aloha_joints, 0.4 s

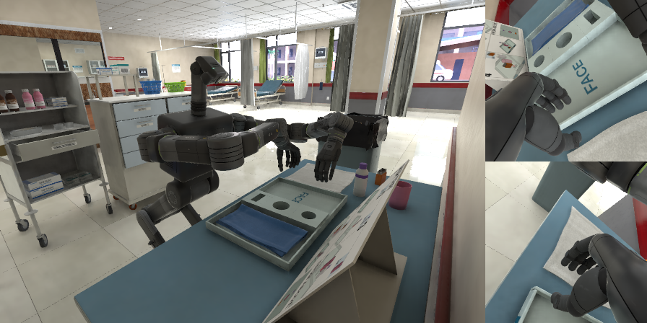R joints 105 -2 -88 96 89 -55 11, 345 221 77, 0 0 -100, 1 100 0, 43, tips 15 18 124, 21 76 125, 4 76 125, -12 77 122, -28 79 109. L joints 82 49 -55 88 107 -89 -52, 515 221 76, 0 0 -100, 0 100 0, 44, tips 15 -17 124, 21 -76 125, 4 -76 125, -13 -77 122, -28 -79 109. Torso joints 180. Base. Camera 844 -662 465, -60 72 -34, 77 63 -3
[1.434, 0.856, -0.967, 1.532, 1.870, -1.545, -0.907, 0.46, 0.015, -0.017, 0.124, 0.021, -0.076, 0.125, 0.004, -0.076, 0.125, -0.013, -0.077, 0.122, -0.028, -0.079, 0.109, 1.835, -0.040, -1.528, 1.680, 1.549, -0.956, 0.195, 0.45, 0.015, 0.018, 0.124, 0.021, 0.076, 0.125, 0.004, 0.076, 0.125, -0.012, 0.077, 0.122, -0.028, 0.079, 0.109, 0.180, 0.000, 0.000, 0.000]

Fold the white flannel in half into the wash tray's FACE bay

[1.435, 0.855, -0.968, 1.535, 1.869, -1.545, -0.903, 0.46, 0.015, -0.017, 0.124, 0.021, -0.076, 0.125, 0.004, -0.076, 0.125, -0.013, -0.077, 0.122, -0.028, -0.079, 0.109, 1.835, -0.037, -1.527, 1.685, 1.548, -0.955, 0.197, 0.45, 0.015, 0.017, 0.124, 0.021, 0.076, 0.125, 0.004, 0.077, 0.125, -0.012, 0.076, 0.122, -0.027, 0.079, 0.109, 0.180, 0.005, 0.092, 0.001]
